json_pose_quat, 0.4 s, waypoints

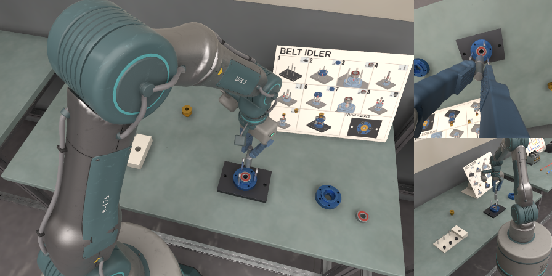R 440 -233 207, 0 0 -100, 50 87 0, 14. Base. Camera -24 -268 938, 53 18 -83, 27 -96 -3
{"arm": {"position": [0.440, -0.233, 0.207], "rotation": [0.001, -0.259, -0.966, -0.001], "gripper": 0.014}, "base": [0.000, 0.000, 0.000]}

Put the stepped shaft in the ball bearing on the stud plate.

{"arm": {"position": [0.440, -0.231, 0.150], "rotation": [-0.005, -0.259, -0.966, -0.003], "gripper": 0.007}}
